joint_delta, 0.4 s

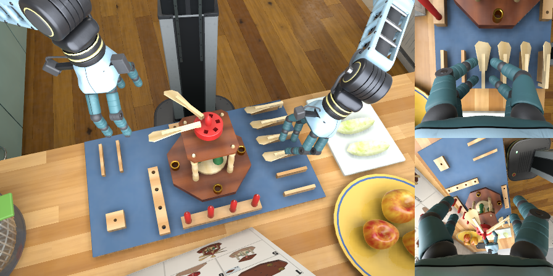R joints 91 40 -74 92 -84 98 62, 509 -138 243, 3 17 -98, -99 14 0, 99, tips 19 -58 131, 19 58 131, -19 58 131, -19 -58 131. L joints 77 58 -88 89 -74 64 -146, 526 226 72, 8 -45 -89, -99 -17 0, 19, tips 19 18 131, 19 -18 131, -19 -17 131, -19 18 131. Torso joints 783. Base. Camera 886 -4 738, -51 4 -86, 8 100 0

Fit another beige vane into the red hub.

R500500500500500500500499t500500500i500499500m500500500r500501500 L489497497496495487496499i500501500m500500500r500500500
